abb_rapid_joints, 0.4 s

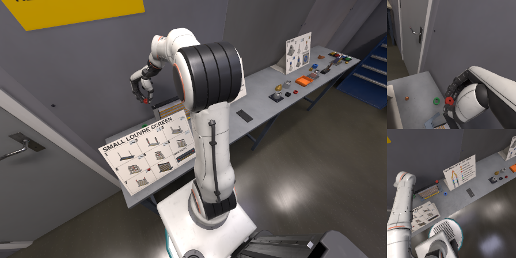R joints 13 13 98 20 63 -78, 640 -2 279, -9 10 -99, 85 53 -3, 19, tips 21 45 176, 34 84 178, 9 86 178, -14 61 79, -31 60 72. Torso joints 538. Base. Head -34 52. Camera 4 114 778, 51 -34 -79, -56 -83 0
MoveAbsJ [13.1,12.7,97.7,20.4,62.6,-77.6], vmax, fine, tool0;
g_MoveTo 18.7;
Set_thumb [21.5,44.9,176.1];
Set_index [34.0,83.8,178.1];
Set_middle [8.7,86.0,177.5];
Set_ring [-14.3,61.2,79.3];
Set_little [-31.2,59.6,72.0];
Set_torso [538.2];
Set_base [0.0,0.0,0.0];
Set_head [-33.9,52.0];

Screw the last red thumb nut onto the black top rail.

MoveAbsJ [15.2,19.3,89.4,16.9,76.7,-95.9], vmax, fine, tool0;
g_MoveTo 3.7;
Set_thumb [22.7,57.8,172.3];
Set_index [32.7,77.4,176.1];
Set_middle [8.2,79.5,174.4];
Set_ring [-14.5,61.6,78.9];
Set_little [-30.7,59.6,72.0];
